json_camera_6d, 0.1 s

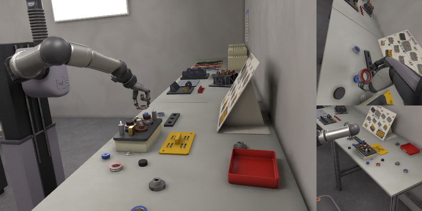R -68 1 1163, 7 97 25, 89 -18 42, 21, tips 13 16 105, 13 63 105, 5 37 53, -8 35 48. Base. Camera 380, -8 -96 -25
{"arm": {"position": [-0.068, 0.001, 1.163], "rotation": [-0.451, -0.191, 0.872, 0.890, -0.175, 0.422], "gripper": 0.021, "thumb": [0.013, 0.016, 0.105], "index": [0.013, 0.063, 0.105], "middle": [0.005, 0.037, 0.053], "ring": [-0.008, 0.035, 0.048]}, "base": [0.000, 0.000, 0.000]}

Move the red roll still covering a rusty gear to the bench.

{"arm": {"position": [-0.060, 0.027, 1.224], "rotation": [-0.452, -0.193, 0.871, 0.889, -0.182, 0.421], "gripper": 0.006, "thumb": [0.014, 0.024, 0.103], "index": [0.014, 0.055, 0.104], "middle": [0.005, 0.037, 0.053], "ring": [-0.008, 0.035, 0.048]}, "base": [0.000, 0.000, 0.000]}
